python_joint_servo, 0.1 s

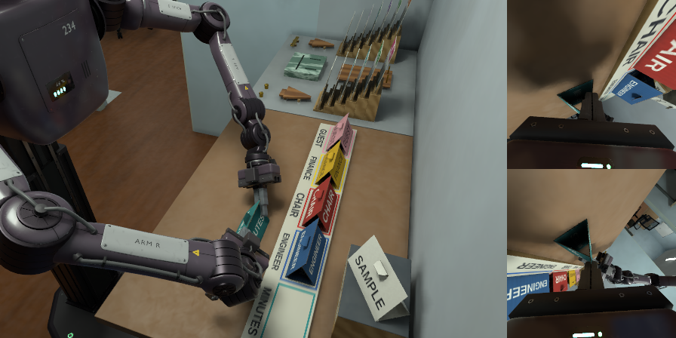R joints 68 25 -100 53 -41 58 58, 525 -19 77, -26 87 -42, -85 -1 52, 0. L joints 62 51 -104 89 -8 13 20, 530 97 34, 34 -73 -59, 87 0 50, 1. Torso joints 777. Base. Camera 728 -550 783, -24 71 -66, 94 33 0
right.servo_j([1.185, 0.431, -1.747, 0.923, -0.718, 1.016, 1.019])
right.gripper.move(0.000)
left.servo_j([1.085, 0.887, -1.816, 1.548, -0.132, 0.221, 0.347])
left.gripper.move(0.001)
torso.move(0.777)
base.move(0.000, 0.000, 0.000)

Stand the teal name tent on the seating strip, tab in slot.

right.servo_j([1.193, 0.377, -1.783, 0.835, -0.736, 1.071, 1.033])
left.servo_j([1.096, 0.869, -1.812, 1.520, -0.177, 0.244, 0.384])
left.gripper.move(0.000)
torso.move(0.776)
